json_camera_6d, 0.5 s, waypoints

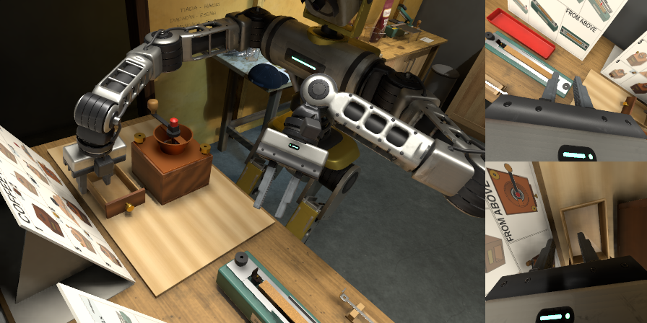R -326 48 806, -30 65 70, 72 -33 61, 44. L 46 76 617, -41 91 -6, -89 -38 24, 28. Base. Camera 643, 16 -78 -61
{"right": {"position": [-0.326, 0.048, 0.806], "rotation": [-0.625, -0.688, 0.370, 0.720, -0.325, 0.612], "gripper": 0.044}, "left": {"position": [0.046, 0.076, 0.617], "rotation": [-0.194, -0.145, -0.970, -0.893, -0.382, 0.236], "gripper": 0.028}, "base": [0.000, 0.000, 0.000]}

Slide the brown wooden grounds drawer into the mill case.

{"right": {"position": [-0.331, 0.068, 0.822], "rotation": [-0.627, -0.687, 0.368, 0.718, -0.326, 0.615], "gripper": 0.044}, "left": {"position": [0.046, 0.076, 0.616], "rotation": [-0.194, -0.145, -0.970, -0.893, -0.382, 0.236], "gripper": 0.028}, "base": [0.000, 0.000, 0.000]}
